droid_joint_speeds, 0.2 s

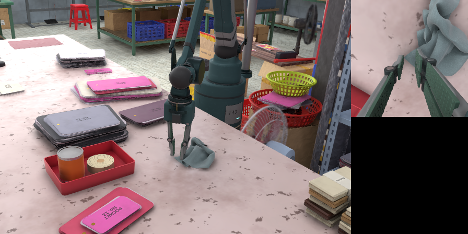R joints 55 34 143 0 90 -6, 464 -616 787, 0 0 -100, 75 66 0, 30. Torso joints 88. Camera 1521 -1387 1515, -74 53 -41, 57 82 3

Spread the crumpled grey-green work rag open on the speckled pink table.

[0.00, 0.03, 0.03, 0.00, 0.00, 0.00, 0.82, 0.000]
